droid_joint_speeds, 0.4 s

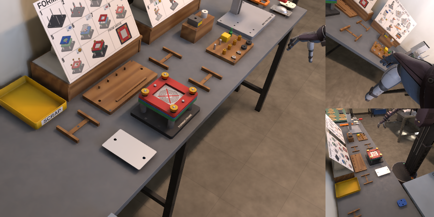R joints 2 80 -31 97 58 -28 26, 419 -432 179, 0 1 -100, 100 0 0, 81, tips 13 -10 103, 18 89 104, 3 90 105, -11 90 102, -24 88 86. Torso joints 819. Base. Camera -37 959 1080, 45 -57 -69, -71 -70 11

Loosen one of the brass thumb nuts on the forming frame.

[-0.05, 0.06, -0.01, -0.02, 0.06, 0.10, -0.02, 0.00, 0.000, 0.000, 0.000, 0.000, 0.000, 0.000, 0.000, 0.000, 0.000, 0.000, 0.000, 0.000, 0.000, 0.000, 0.000, 0.000, 0.077, 0.161, 0.353]
